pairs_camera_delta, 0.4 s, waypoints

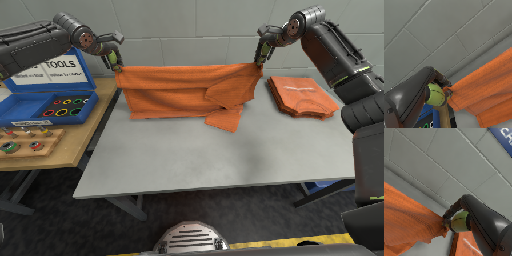R 288 -292 605, -2 47 88, -7 -88 47, 0, tips 16 39 126, 20 53 126, 9 52 127, -13 47 121, -28 49 109. L -308 -251 591, -1 50 87, 6 87 -50, 0, tips 15 -43 122, 22 -55 126, 4 -54 125, -12 -47 122, -28 -49 109. Base. Head -3 48. Camera 1323, 0 -67 -75

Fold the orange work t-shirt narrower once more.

R: position x=+1 y=+26 z=+2 rotation rx=+0.0 ry=-0.1 rz=+0.0 thumb thumb_x=+5 thumb_y=+43 thumb_z=-24 index index_x=-1 index_y=-23 index_z=-11 middle middle_x=-4 middle_y=-15 middle_z=-8 ring ring_x=+0 ring_y=+0 ring_z=+0 little little_x=+0 little_y=+1 little_z=+0 | L: position x=+0 y=+21 z=+0 thumb thumb_x=+5 thumb_y=-32 thumb_z=-18 index index_x=-3 index_y=+23 index_z=-11 middle middle_x=+0 middle_y=+11 middle_z=-6 ring ring_x=+0 ring_y=+0 ring_z=+0 little little_x=+0 little_y=+0 little_z=+0 | base forward=+0 left=+0 turn_left=+0.0
